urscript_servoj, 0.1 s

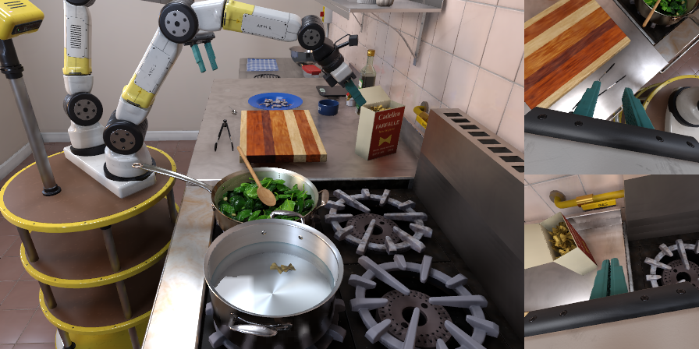R joints 41 21 -9 74 9 40 -16, 576 -693 257, 51 -39 -77, -62 -79 -2, 2. L joints -14 8 19 97 17 68 -71, 448 -138 286, -6 -48 -88, -99 13 -1, 39. Camera -427 -1225 624, 63 59 -50, 68 -73 0
servoj([0.7095, 0.3615, -0.1573, 1.2842, 0.1511, 0.6983, -0.2813]) # right
rq_move(251) # right
servoj([-0.2368, 0.1479, 0.3303, 1.6983, 0.2919, 1.1817, -1.2343]) # left
rq_move(165) # left

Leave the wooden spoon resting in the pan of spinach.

servoj([0.6816, 0.4214, -0.1087, 1.2230, 0.1693, 0.6421, -0.3259]) # right
rq_move(242) # right
